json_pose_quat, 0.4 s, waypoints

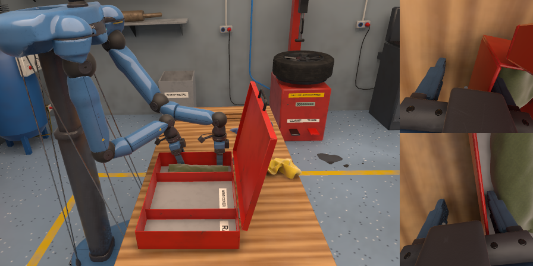R 394 8 22, 27 0 -96, 0 -100 0, 66. L 576 0 22, 0 -1 -100, 0 -100 1, 66. Base. Camera 547 -1281 834, -4 89 -45, 100 3 -4
{"right": {"position": [0.394, 0.008, 0.022], "rotation": [0.000, -0.990, 0.001, -0.138], "gripper": 0.066}, "left": {"position": [0.576, 0.000, 0.022], "rotation": [0.003, 1.000, 0.000, 0.000], "gripper": 0.066}, "base": [0.000, 0.000, 0.000]}

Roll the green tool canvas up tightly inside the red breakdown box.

{"right": {"position": [0.393, -0.008, 0.022], "rotation": [0.001, -0.990, 0.001, -0.138]}, "left": {"position": [0.576, -0.009, 0.022], "rotation": [0.002, 1.000, 0.000, 0.001]}, "base": [0.000, 0.000, 0.001]}
